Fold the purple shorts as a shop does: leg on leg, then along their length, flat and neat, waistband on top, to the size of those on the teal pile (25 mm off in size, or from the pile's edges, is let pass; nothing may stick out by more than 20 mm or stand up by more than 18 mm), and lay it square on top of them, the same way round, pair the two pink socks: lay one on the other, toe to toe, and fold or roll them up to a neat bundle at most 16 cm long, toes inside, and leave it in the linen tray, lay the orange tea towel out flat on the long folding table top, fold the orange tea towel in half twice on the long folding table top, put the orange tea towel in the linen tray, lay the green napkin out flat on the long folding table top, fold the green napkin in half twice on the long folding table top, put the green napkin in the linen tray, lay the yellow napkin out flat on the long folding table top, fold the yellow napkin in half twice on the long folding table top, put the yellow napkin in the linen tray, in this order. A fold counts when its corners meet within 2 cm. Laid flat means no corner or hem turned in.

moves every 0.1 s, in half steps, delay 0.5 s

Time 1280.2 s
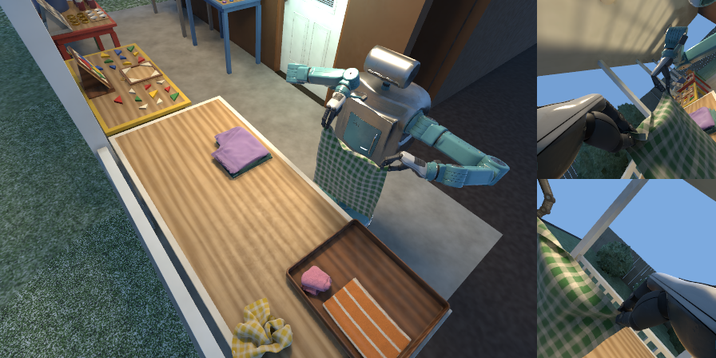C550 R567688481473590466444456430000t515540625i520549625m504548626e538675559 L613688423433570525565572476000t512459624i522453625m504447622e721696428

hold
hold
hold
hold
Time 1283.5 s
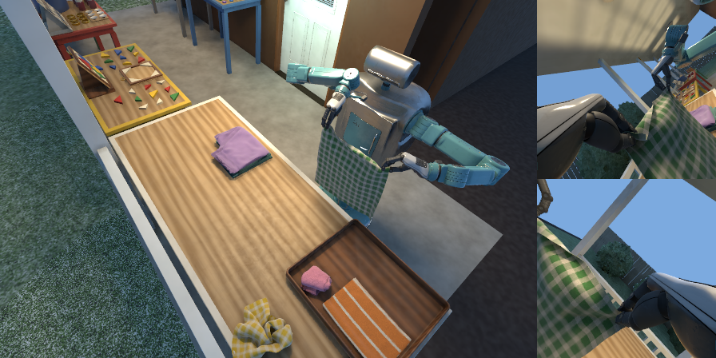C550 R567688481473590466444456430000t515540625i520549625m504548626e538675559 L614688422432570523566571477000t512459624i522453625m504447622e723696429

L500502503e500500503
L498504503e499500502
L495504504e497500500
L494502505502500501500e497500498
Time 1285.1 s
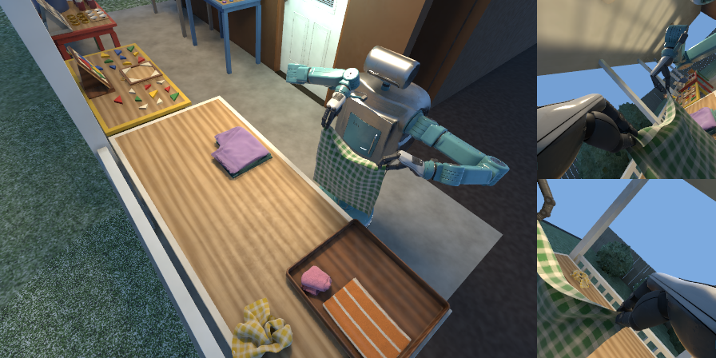C550 R567688481473590466444456430000t515540625i520549625m504548626e538675559 L611689425432569525565572477000t512459624i522453625m504447622e722697429

hold
L475496524
hold
R500500500
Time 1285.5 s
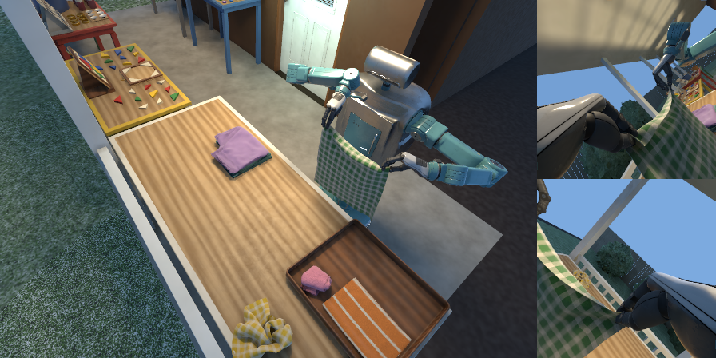C550 R567688481473590466444456430000t515540625i520549625m504548626e538675559 L614689423431569523566572480000t512459624i522453625m504447622e722703429

hold
Le485528496
Le470554493
Le458566493
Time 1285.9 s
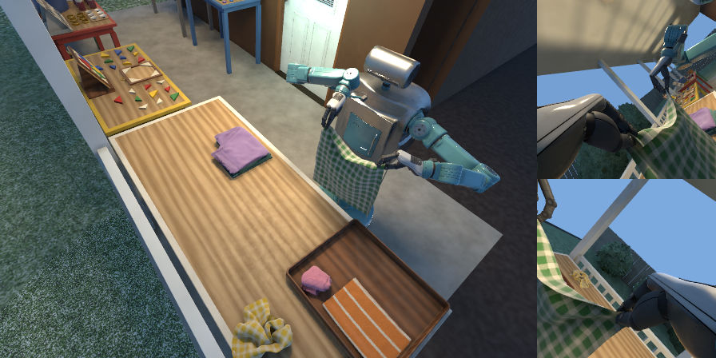C550 R567688481473590466444456430000t515540625i520549625m504548626e538675559 L610689427433570526565572475000t512459624i522453625m504447622e717705426

Le449566494
Le442566497
Le437564497
Le430558500
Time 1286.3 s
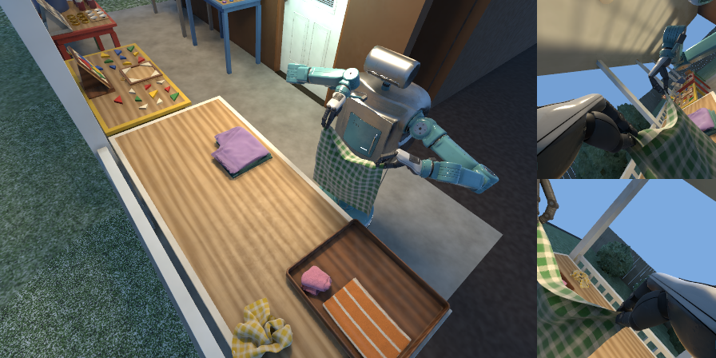C550 R567688481473590466444456430000t515540625i520549625m504548626e538675559 L610689427433569526565572475000t512459624i522453625m504447622e714711425

Le423552502
Le418548506
Le413540509
Le422530511
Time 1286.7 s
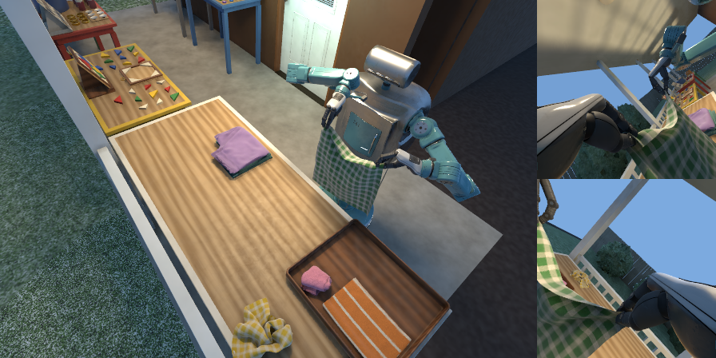C550 R567688481473590466444456430000t515540625i520549625m504548626e538675559 L610689427433569526565572476000t512459624i522453625m504447622e702725424

hold
hold
hold
hold
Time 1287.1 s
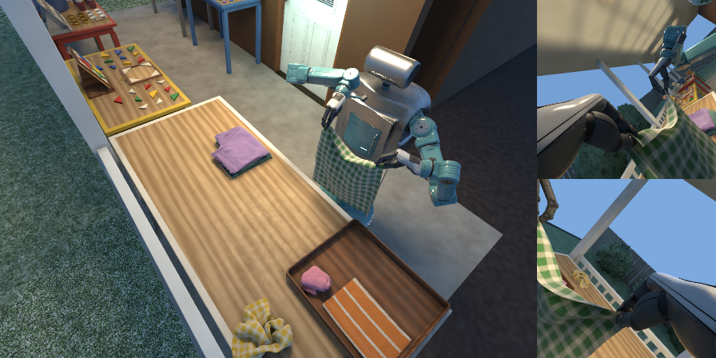C550 R567688481473590466444456430000t515540625i520549625m504548626e538675559 L610689427433569526565572476000t512459624i522453625m504447622e685735426

hold
hold
hold
hold
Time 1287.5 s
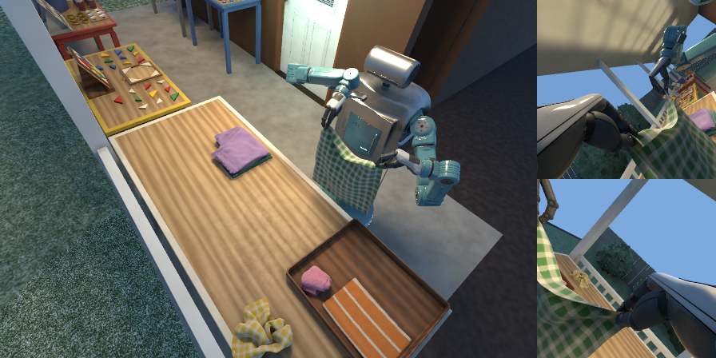C550 R567688481473590466444456430000t515540625i520549625m504548626e538675559 L610689427433569526565572476000t512459624i522453625m504447622e680737427

hold
B504500499
B515501497
B530502493
B539503491
B537503492
B524502495
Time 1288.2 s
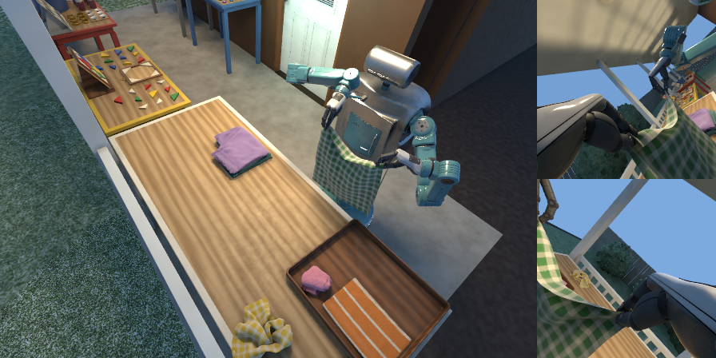C550 R567688481473590466444456430000t515540625i520549625m504548626e538675559 L610689427433569526565572475000t512459624i522453625m504447622e679737426

hold
hold
hold
hold
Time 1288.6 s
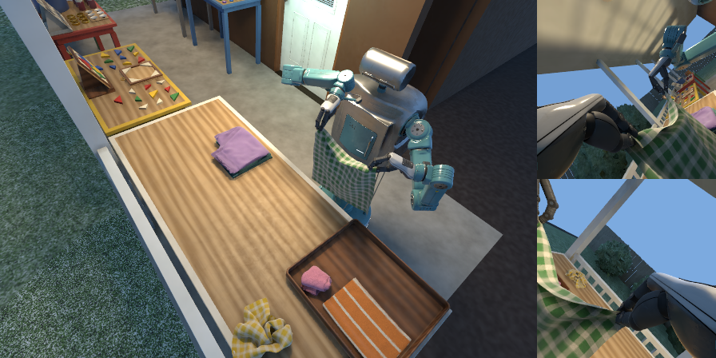C550 R555689473472590466442456431000t515540625i520549625m504548626e528675552 L597689419433570527565572474000t512459624i522453625m504447622e666737416

hold
hold
hold
hold
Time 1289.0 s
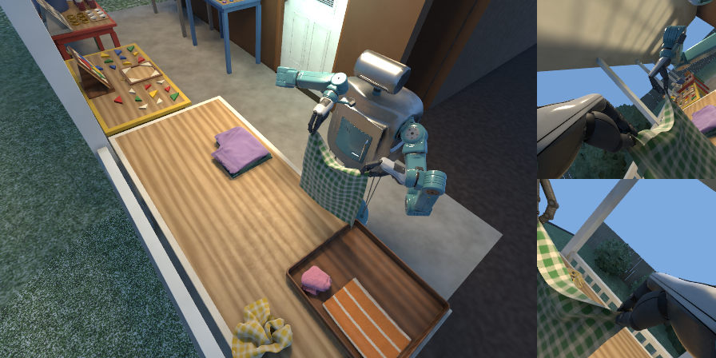C550 R553688472472590466442456432000t515540625i520549625m504548626e526675551 L594689417433569527564572474000t512459624i522453625m504447622e664737415

R483502502499500502500 L484500501
R464502505498500503500 L468500503500498500500
R443502509495502504500 L448502503500496500500
R430502510495502504500 L433502499500496500500
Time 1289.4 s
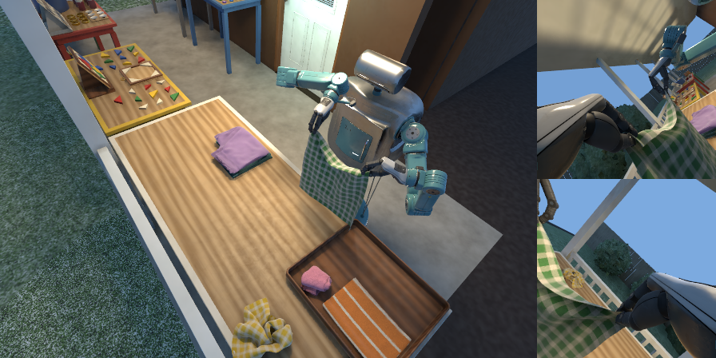C550 R553688472472590466442456432000t515540625i520549625m504548626e526675551 L594689417434569527564572474000t512459624i522453625m504447622e664737415

R425504506495500504500 L428502499500496500500
R425506503494500505500 L430502497500496500500
R426506502494502505500 L430504493500494500500
R427506500494502505500 L432506491
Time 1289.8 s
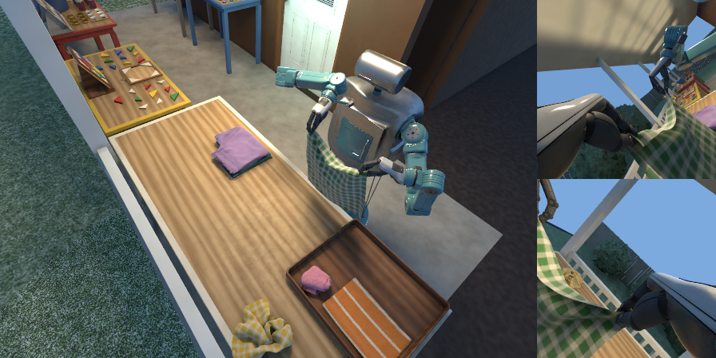C550 R548688472470589465442454432000t515540625i520549625m504548626e524678555 L590689417433570527565572474000t512459624i522453625m504447622e661736414

R430508497494502505500e492520537 L432506491499496502500
R429510494495500506500 L433506489499494502500
R432510491495500506500 L435508486
R431512488492502507500 L438510483500496500500
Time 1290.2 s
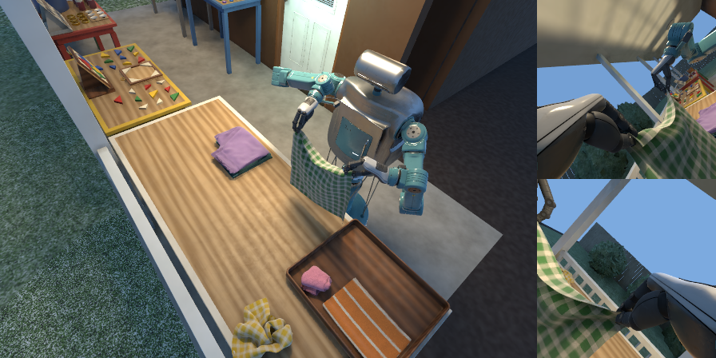C550 R532689474467587462443450435000t515540625i520549625m504548626e520684565 L575689417433570526566572476000t512459624i522453625m504447622e653734414

R432512484491502506500 L436510479
R432512484491500508500 L434512478
R433514482491500508500 L434512475
R433516482491500508500e498520506 L435514473
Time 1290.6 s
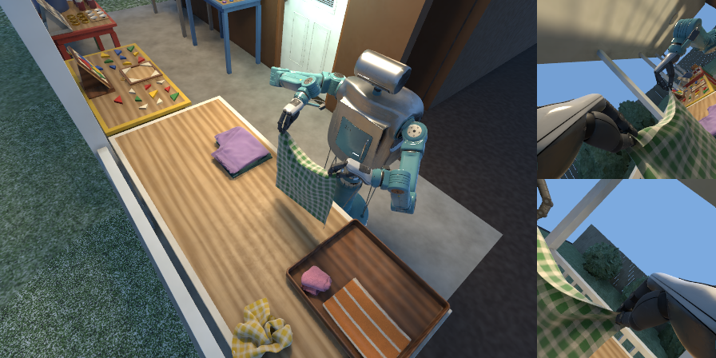C550 R517691473464584459445446437000t515540625i520549625m504548625e519689572 L560691414432570523566572478000t512459624i522453625m504447622e644732416

R433516479490500507500 L435516473
R432516477488500509500 L434516471
R432518474490500510500 L436516469
R433518472491500508500 L437518467
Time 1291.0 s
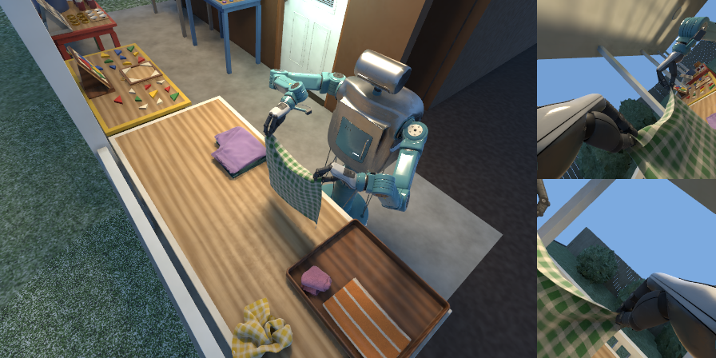C550 R503693469460580455447439440000t515540625i520549625m504547625e518694574 L547693410432570523566572479000t512459624i522453625m504447622e635728417

R447516477492500507500 L449514474
R464512485e501506488 L464510481
R483504492496500502500 L483504490
hold
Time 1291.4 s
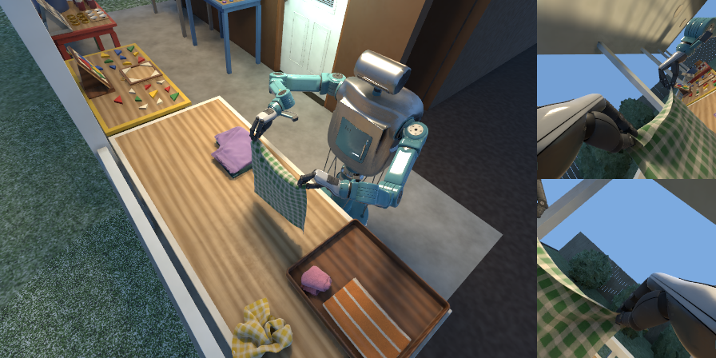C550 R488696465455574450451433445000t515540625i520549625m504547625e518699572 L533697404432570523566572479000t512459624i522453625m504448622e626721419

hold
hold
hold
hold
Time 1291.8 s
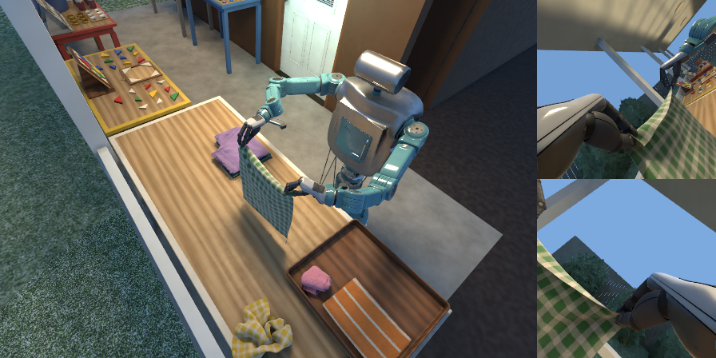C550 R478699460453570447453429448000t515540625i520549625m504547625e518701570 L523699399432570523566572479000t512459624i522453625m504448622e620714421

hold
hold
hold
hold
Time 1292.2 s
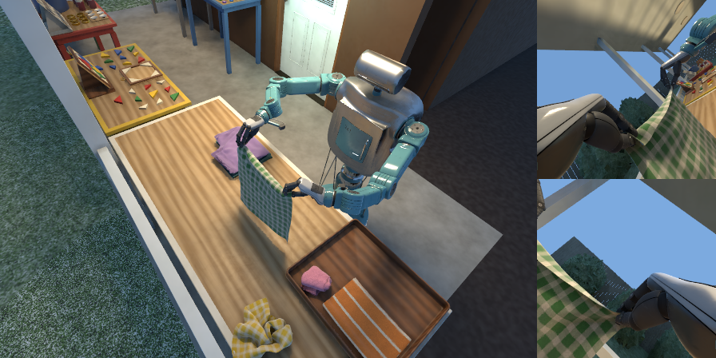C550 R478699460452570446454428448000t515540625i520549625m504547625e518701570 L523699399432570522566572479000t512459624i522453625m504448622e620714421

hold
R502514501 L503514500
R506532502 L509530502
R512548507 L515546506
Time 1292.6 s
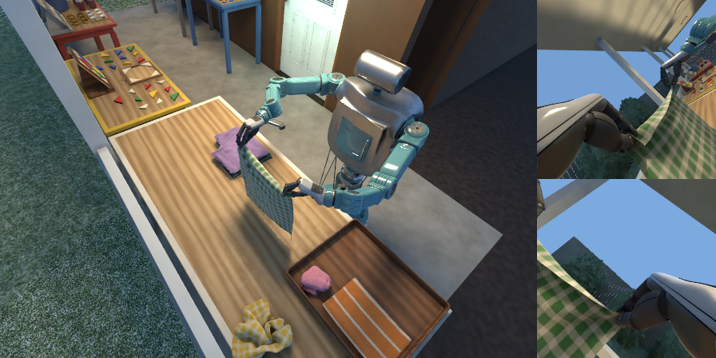C550 R478699460452570446454428448000t515540625i520549625m504547625e518701570 L523699399432570522566572479000t512459624i522453625m504448622e620714421

R517552510 L522552511
R522548517500498500500 L528550516
R529542522 L532542521
R537534528503500500500 L538534529500502497500
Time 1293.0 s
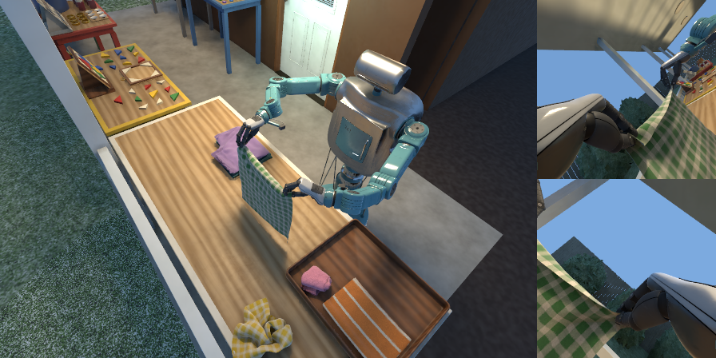C550 R478701460452570446453428448000t515540625i520549625m504547625e518703570 L524701399432570522566572479000t512459624i522453625m504448622e621717421

R543530533504500498500e502510534 L543530535
R546528535 L546528535500502497500
R545528534501500498500 L546528532500504497500
R544532531502500497500 L544530531
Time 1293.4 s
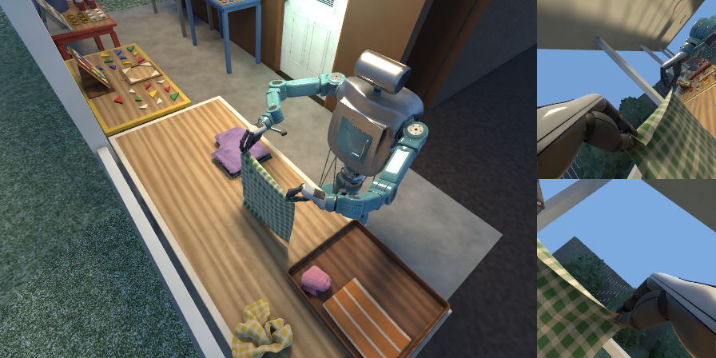C550 R482711463453570446454428448000t515540625i520549625m504547625e519710575 L528711402432570522566572479000t512459624i522453625m504448622e627729422

R544534528 L542532531500504497500
R543536530e507512528 L542534531
R542536531503500500500 L540534533500502497500
R540536533504500498500 L540536533500502497500
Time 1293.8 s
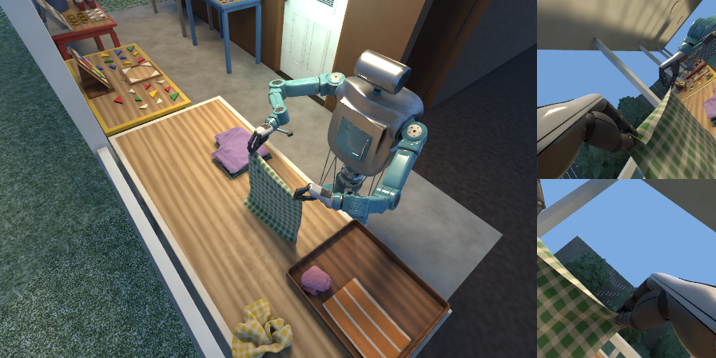C550 R491718470453571447454429447000t515540625i520549625m504547625e520713582 L538718409433571522567570478000t512459624i522453625m504448622e636739423

R539536532 L539538532500504497500
R540536530502500497500 L538540529500504497500
R543538530 L538540526
R540540530 L538540526500502497500
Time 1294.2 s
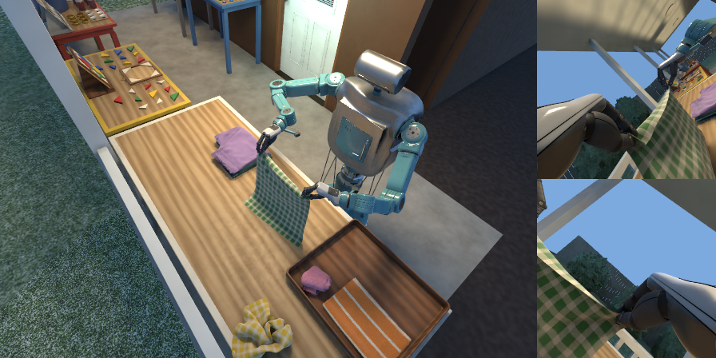C550 R500725476454572448453430446000t515540625i520549625m504547625e521716588 L546724415435572523568569476000t512459624i522453625m504448622e646747426

R537542531501500498500 L538540529500504497500
R536542529e510512520 L537540531500504497500
R534542528503500500500 L534540531
R535542527504500498500 L534542528500502497500
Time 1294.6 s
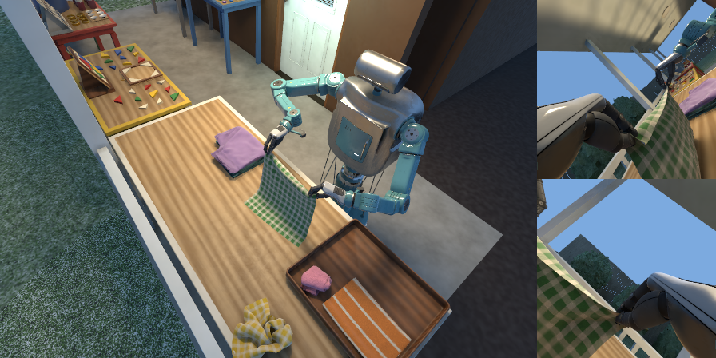C550 R509732483455573449451432445000t515540625i520549625m504547625e523720593 L555732422436573523569568475000t512459624i522453625m504448622e655754430

R535544527 L534542525500502497500
R535544527 L534544525500504497500
R537544528501500498500 L535544527
R535546527 L535544527498504499500e538516536
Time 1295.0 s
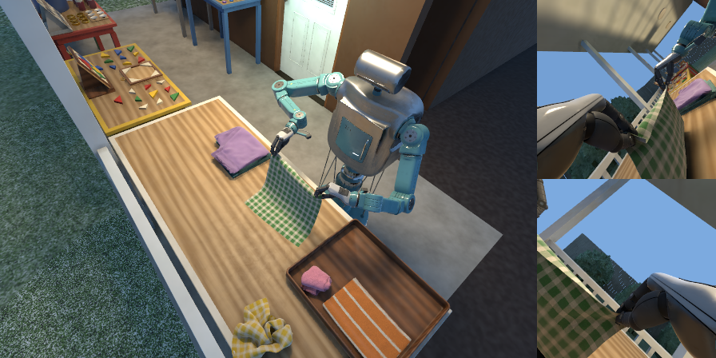C550 R517741489456574450451433444000t515540625i520549625m504547625e526723597 L563741428438574524569567473000t512459624i522453625m504448622e664759435

R532546527501500498500 L535544524
R532548527 L534546525500504497500
R534548525503500500500 L532548524
R532548521 L530550523
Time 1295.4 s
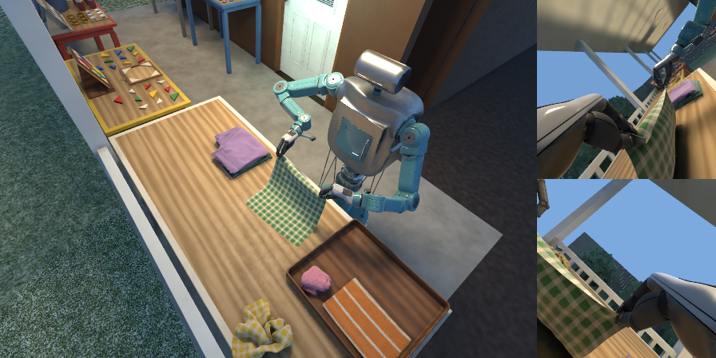C550 R524750495456575451450434443000t515540625i520549625m504547625e529728601 L570750433439575525570566472000t512459624i522453625m504448622e673762440

R529548522e514518508 L529550522500504500500
R529550522 L528552523
R527550520 L526552522500504497500
R524542515 L521540518
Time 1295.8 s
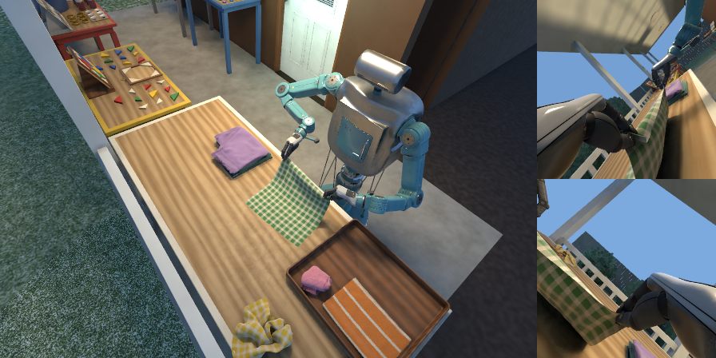C550 R531760501457576451450435443000t515540625i520549625m504547625e533733605 L577759439441576526570565470000t512459624i522453625m504448622e681765448

R517530510 L516528512
R509516504
L502506501
R500500500 L500500500
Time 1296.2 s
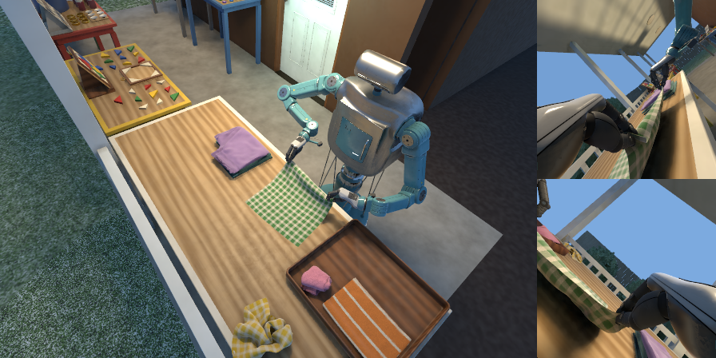C550 R538770505457576452450435443000t515540625i520549625m504547625e537737607 L583770444441576527569565468000t512459624i522453625m504448622e688766455

L500500500
hold
hold
R489482494 L491484496
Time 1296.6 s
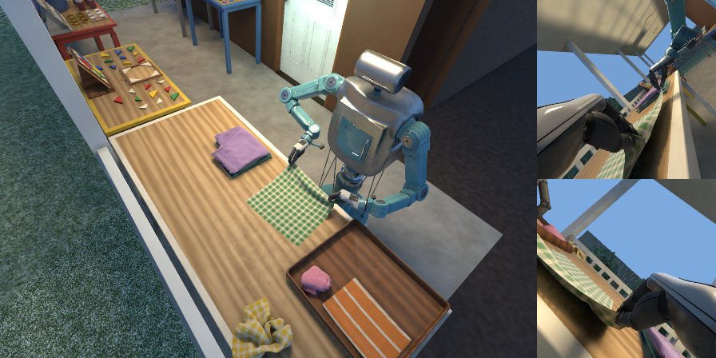C550 R541775507457576452450435442000t515540625i520549625m504547625e538739607 L586775446442577527570564468000t512459624i522453625m504448622e690766457

R477464490 L481468488500500503500
R466448485 L469450482
R459438481e475464494 L461440478502498501500
R457432477497500500500 L457434477
R458430476 L456434475500498503500
R458430476 L456434472500496503500
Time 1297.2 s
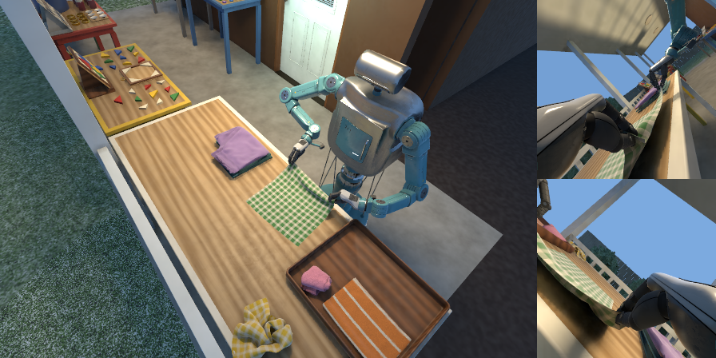C550 R539773506457576452450435443000t515540625i520549625m504547625e537738607 L585773445442577527570564468000t512459624i522453625m504448622e688766455

R459430474499500502500e475464484 L457436470
R459432471 L458434469500498503500
R458434469498502503500 L458434469500498503500e444480465
R457432467 L458434469502496504500
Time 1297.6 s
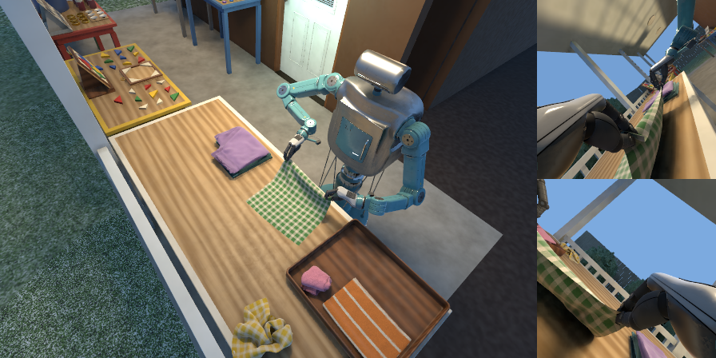C550 R531760502457576451450435443000t515540625i520549625m504547625e532731606 L577761441441576527569565469000t512459624i522453625m504448622e679764446

R456430469496500502500 L458432469502496504500
R457430467 L458432469
R457430467496500502500 L457432467499498504500
R457432467498500503500e482466474 L455434466501496506500
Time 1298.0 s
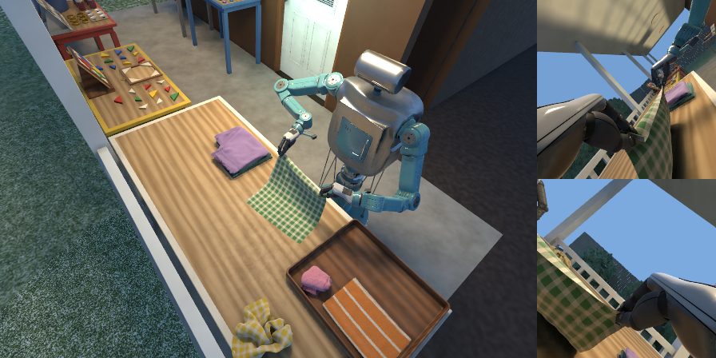C550 R522746496456575451450434444000t515540625i520549625m504547625e527724602 L568747434439575527569566470000t512459624i522453625m504448622e667761437

R457436467498500503500 L455438466502496504500
R452440467498500503500 L455442463500496503500
R450442467496500502500 L452444461500496503500
R447444465 L450450460500494503500
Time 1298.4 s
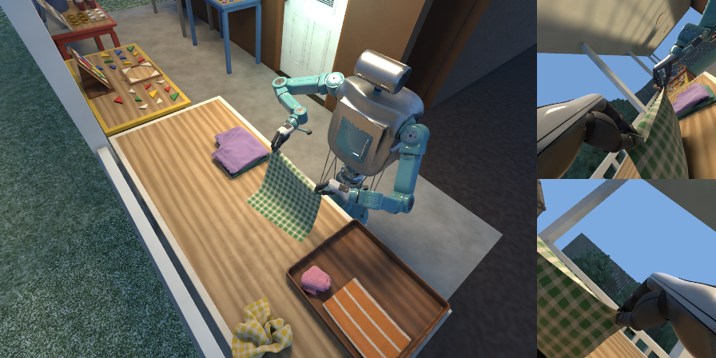C550 R513731490455574449451432445000t515540625i520549625m504547625e524718597 L559733428438574526568568472000t512459624i522453625m504448622e655754429

R445450463498500503500e490472467 L446454459500492503500
R443450459 L444456455500490503500
R441452455 L442456454500490503500
R439458454497500500500 L442464454500490503500
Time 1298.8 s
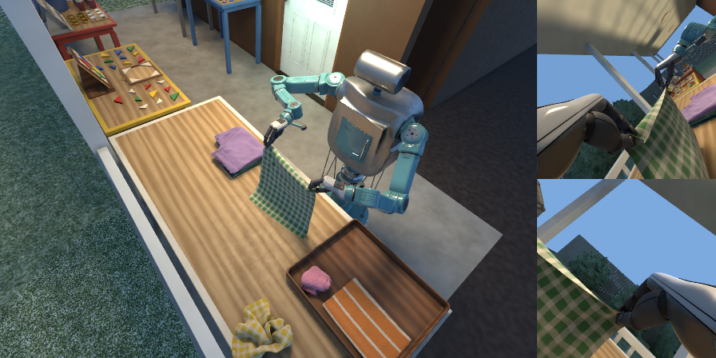C550 R503718483454572448452431446000t515540625i520549625m504547625e521712591 L549720420435572525567570474000t512459624i522453625m504448622e644745424

R438468453 L441472453500490503500
R436484452499500502500 L437486450499488502500
R436496452e502488451 L436496452499488502500
R447506460 L448506463499490502500
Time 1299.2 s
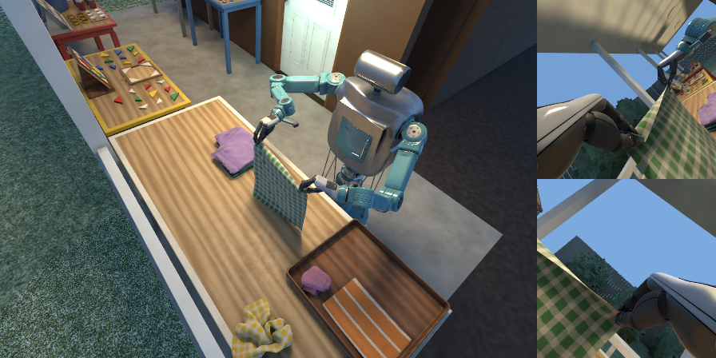C550 R492707474453571447453429447000t515540625i520549625m504547625e519706583 L537710411433570523567571478000t512459624i522453625m504447622e633734422

R463506472 L465506476499492502500
R481506486499500502500 L484506488
hold
hold
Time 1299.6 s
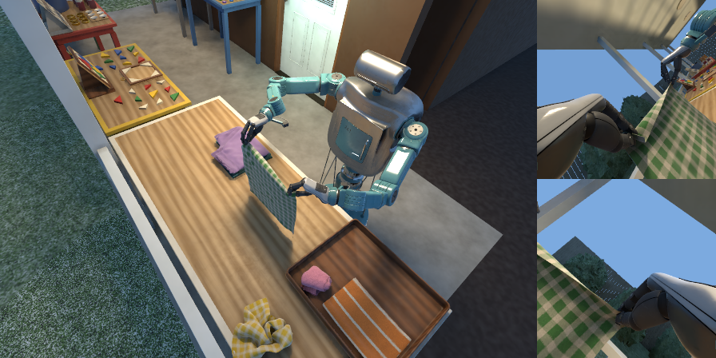C550 R479702464453571447453429447000t515540625i520549625m504547625e518703572 L524705401431570519568572483000t512459624i522453625m504447622e622722422

L500500500
hold
hold
hold
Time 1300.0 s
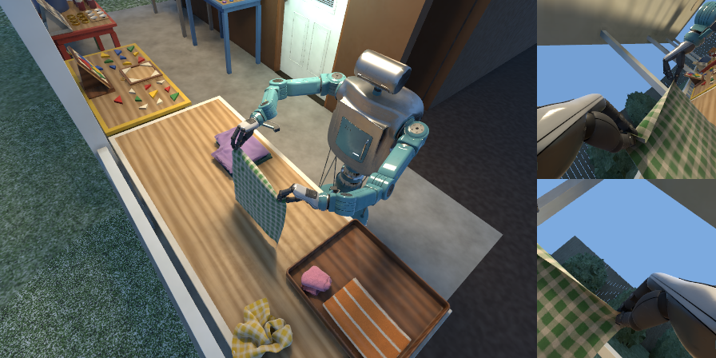C550 R472702459453570446453429448000t515540625i520549625m504547625e519703568 L518706397430569516568572485000t512459624i522453625m504448622e619718423

hold
hold
hold
hold
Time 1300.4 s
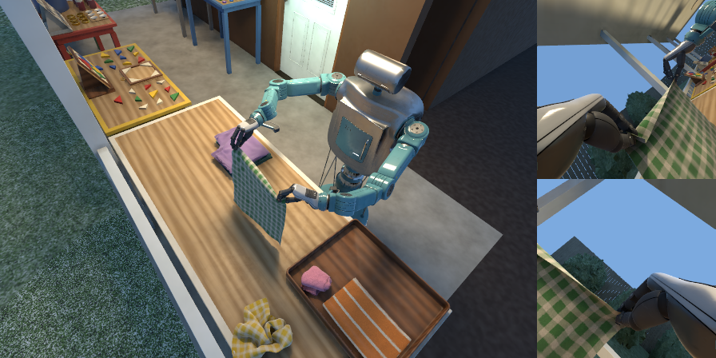C550 R472702459453570446454428448000t515540625i520549625m504547625e519703568 L518706397429569515568572485000t512459624i522453625m504448622e619718423

hold
hold
R504510501 L503514502
R510520503 L505528506501502498500
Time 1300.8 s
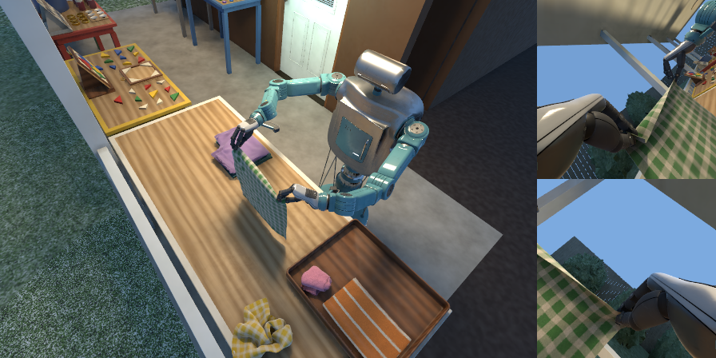C550 R472702459453570446454428448000t515540625i520549625m504547625e519703568 L518706397429569515568572485000t512459624i522453625m504448622e619718423

R518528509 L513540512500504497500
R526532515502500501500 L521542518500506497500
R533536522 L529540522
R537534528 L534534525500504497500
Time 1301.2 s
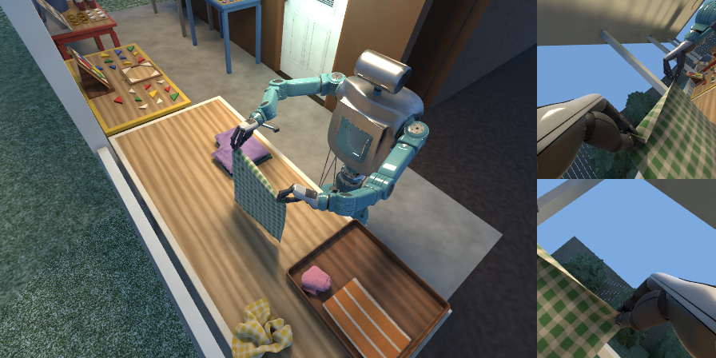C550 R472702459453570446454428448000t515540625i520549625m504547625e519704568 L518706397429569515568572485000t512459624i522453625m504448622e619719424

R539530532501500498500e501514536 L538530529
R540528533502500497500 L540524530500504497500
R543530533 L540526530
R543532530504500498500 L537526531500504497500
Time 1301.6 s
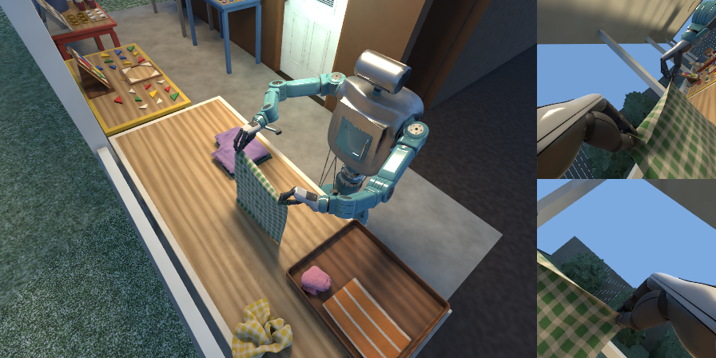C550 R476709462452570447454429448000t515540625i520549625m504547625e519708572 L521714400431570517568571483000t512459624i522453625m504448622e624727424

R540532530 L536530529
R538530529 L535532527500504497500
R538532529501500498500 L535534527
R537536528502500497500e505510526 L535532527501504498500
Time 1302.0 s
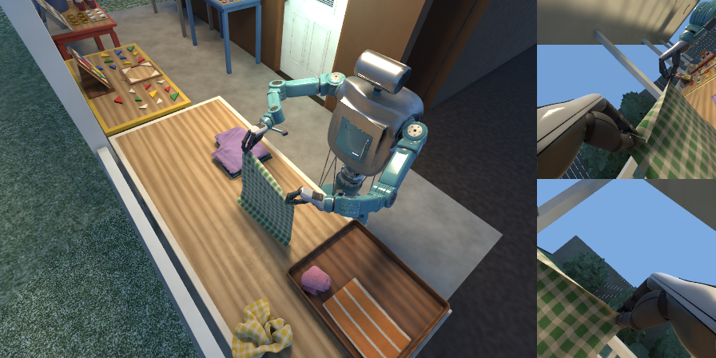C550 R485715468453571447453429447000t515540625i520549625m504547625e519712580 L529720406432571518569570482000t512459624i522453625m504448622e631737425

R537538528 L535532527500504497500
R538538529501500498500 L534532525500504497500
R540540530 L534532525500504497500
R540538530501500498500 L534534525
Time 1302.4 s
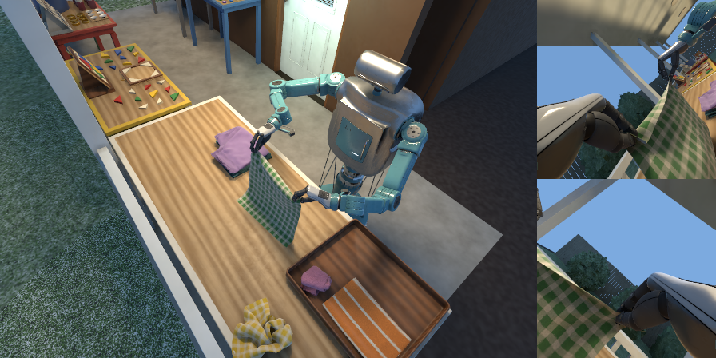C550 R493722474453572448452431446000t515540625i520549625m504547625e521716586 L537727412434573519570569480000t512459624i522453625m504448622e639745426

R538538529504500498500 L534534525500504497500
R537538528 L534534525500504497500
R535540527e512512521 L534536525500504497500
R535540527501500498500 L532536524500504497500
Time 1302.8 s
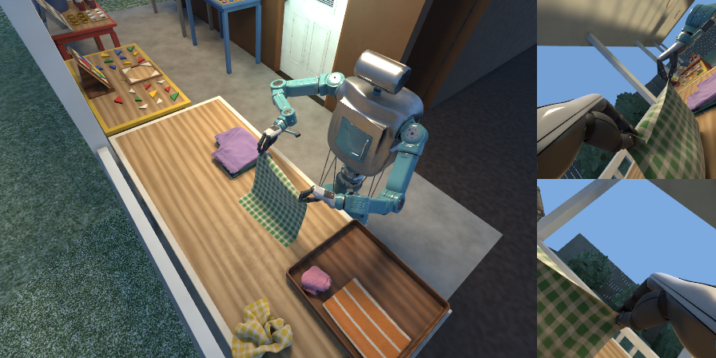C550 R501729480454573449451432445000t515540625i520549625m504547625e523719591 L544734417435574520570568478000t512459624i522453625m504448622e647751429

R536538525 L533536522
R535538524502500497500 L533538522501504498500
R532542524 L534538525500504497500
R532544524 L534538525498504499500
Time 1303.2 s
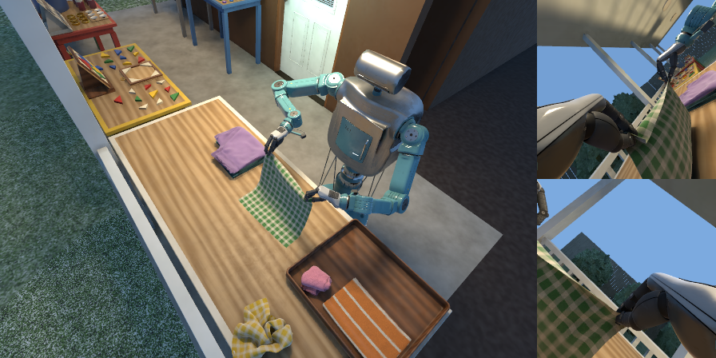C550 R509737487455574450451433444000t515540625i520549625m504547625e525723596 L552741423437575521571566476000t512459624i522453625m504448622e655756432

R534546525503500500500 L532538524498504499500
R534546525 L530538523501504498500
R534544525501500498500e514516515 L530540523501504498500
R534544525 L529542524500506497500
